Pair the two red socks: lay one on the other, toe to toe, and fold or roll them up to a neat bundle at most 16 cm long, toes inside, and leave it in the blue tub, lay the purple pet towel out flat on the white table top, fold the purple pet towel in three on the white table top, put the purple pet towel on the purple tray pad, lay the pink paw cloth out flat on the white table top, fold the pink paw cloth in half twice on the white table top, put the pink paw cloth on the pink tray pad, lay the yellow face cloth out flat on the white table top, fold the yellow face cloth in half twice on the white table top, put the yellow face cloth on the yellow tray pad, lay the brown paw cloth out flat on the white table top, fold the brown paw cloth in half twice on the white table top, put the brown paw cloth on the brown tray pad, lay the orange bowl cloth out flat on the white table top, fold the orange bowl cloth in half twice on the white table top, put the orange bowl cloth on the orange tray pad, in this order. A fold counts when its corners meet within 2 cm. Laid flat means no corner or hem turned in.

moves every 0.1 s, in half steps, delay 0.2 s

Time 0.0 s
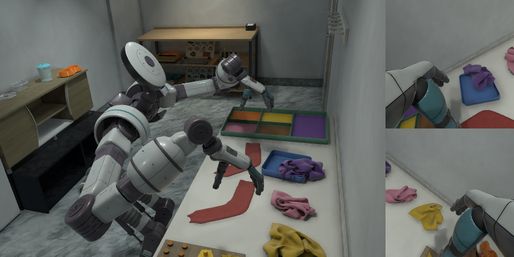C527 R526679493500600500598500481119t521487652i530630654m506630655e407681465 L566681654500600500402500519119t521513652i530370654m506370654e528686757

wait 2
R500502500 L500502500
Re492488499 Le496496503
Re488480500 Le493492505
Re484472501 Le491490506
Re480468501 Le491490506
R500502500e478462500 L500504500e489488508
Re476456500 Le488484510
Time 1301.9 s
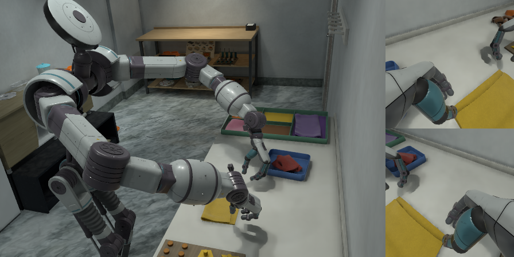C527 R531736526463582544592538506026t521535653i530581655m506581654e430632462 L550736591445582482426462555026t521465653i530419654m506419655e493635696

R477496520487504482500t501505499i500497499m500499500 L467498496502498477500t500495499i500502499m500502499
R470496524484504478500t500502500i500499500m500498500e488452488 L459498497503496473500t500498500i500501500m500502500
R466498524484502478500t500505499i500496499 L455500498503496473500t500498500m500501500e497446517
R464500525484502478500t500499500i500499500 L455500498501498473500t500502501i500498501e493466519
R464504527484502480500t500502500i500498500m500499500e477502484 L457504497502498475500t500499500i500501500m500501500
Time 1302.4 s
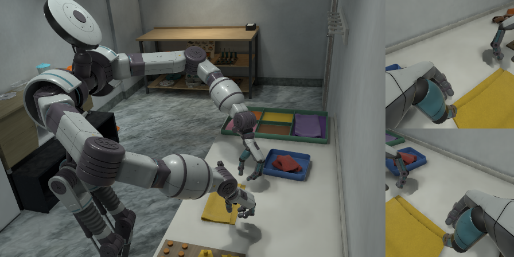C527 R526736530476591535597525501022t522538653i530579654m506580654e427622459 L544736590462591483418475552022t522462653i530420654m506420654e493623700

R466500526484502480500t500497501i500502501m500500501 L459500497502498475500t500495499i500503500m500502500
R462502525484504478500i500501500m500501500 L453504498501496473500t500499500i500501500m500501500
R458500526481504475500t501506499i500495499m500497499 L451500498503496469500t500499500i500502500m500502500
R452502529481504475500t500501500i500498500m500497500 L445502501503496469500t500499500
R447504532481504475500t500504499i500498500m500498500 L440504502503496469500t500501500i500500501m500501500
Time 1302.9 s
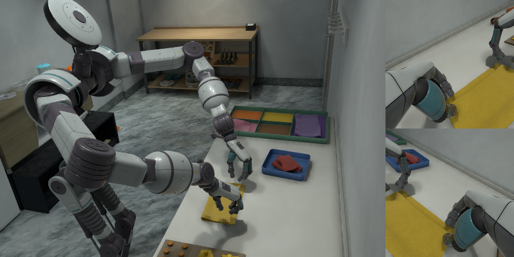C527 R518736535493597523600508496022t521537653i530578655m506580655e421626455 L534737590482597484414492550018t521460653i530421654m506422654e490624707

R443508532481504473500t499497501i500502501m500501501 L438508505502496467500i500499500e475564531
R441510533481504473500t500501500i500499500m500499500 L436510505502496467500t500496499i500503499m500502499
R448514527482504477500t500506499i500495499m500497499 L442512504503496469500t500499500i500503499m500501500
R455518520482504479500t500501500i499500500m500499500e497544509 L452518506503496473500i500502500e486552502
R470522513487502486500t500499500i500502500 L470522505501498482500t500502501
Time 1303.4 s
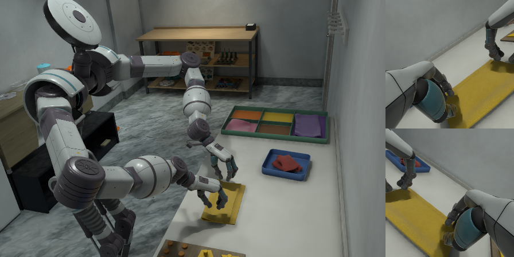C527 R504737543519598505598481493017t522540653i530576655m506577655e411642452 L518737590514598486413519546016t521459653i530423654m506424654e483644717

R483528505t500496501 L485528505
R494526501 L494528503502500498500
R502520498 L500520500
R506512497 L504512497
R508510497 L506510499
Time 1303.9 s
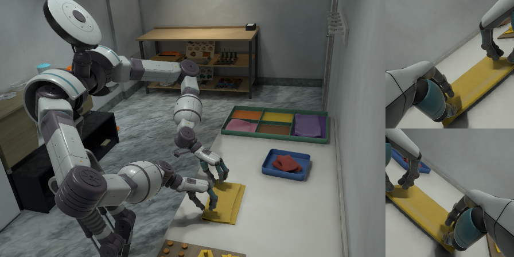C527 R498742546527596498596473494017t522540653i530576654m506576655e411648454 L512743591525596487415528545017t521461654i530424654m506424654e481651717

R508510497 L508510499e505500493
R508510499 L510510496
R510510498 L510510496
R510508496 L510508496
R510510496 L508508499
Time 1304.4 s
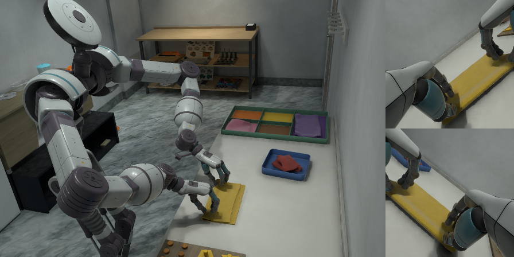C527 R500745545527596498596473494017t522540653i530577654m506576655e412649454 L514745591525596487415528546017t521461653i530424654m506424654e482651715

R508508497e507500505 L510508498
R508508497 L510506498
R510508496t499499500 L510508498
R510508498 L508508499
R510506498 L508508499
